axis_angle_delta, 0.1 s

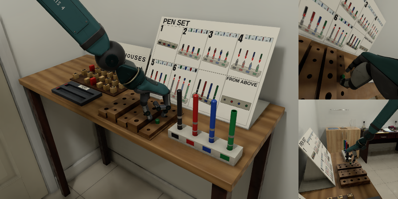R 626 -124 846, 0 0 -100, 97 -24 0, 14, tips 15 26 125, 15 67 126, 6 44 74. Camera 322 -692 1257, 39 78 -48, 88 -48 -7

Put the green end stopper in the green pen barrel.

position: 0.1 0.0 -0.7; gripper: 1.4; thumb: 0.0 0.0 0.0; index: 0.0 0.0 0.0; middle: 0.0 0.0 0.0
